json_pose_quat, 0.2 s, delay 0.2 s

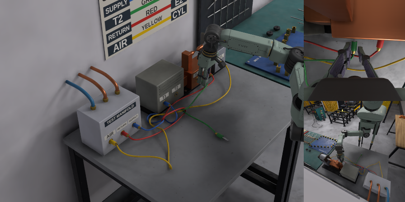R 789 -171 863, 14 0 -99, 3 -100 0, 20. Base. Camera -209 1254 2048, 55 -59 -60, -75 -66 -4
{"arm": {"position": [0.789, -0.171, 0.863], "rotation": [0.001, -0.997, -0.017, -0.073], "gripper": 0.020}, "base": [0.000, 0.000, 0.000]}

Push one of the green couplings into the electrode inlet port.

{"arm": {"position": [0.787, -0.172, 0.860], "rotation": [-0.001, -0.995, -0.004, -0.100], "gripper": 0.030}}
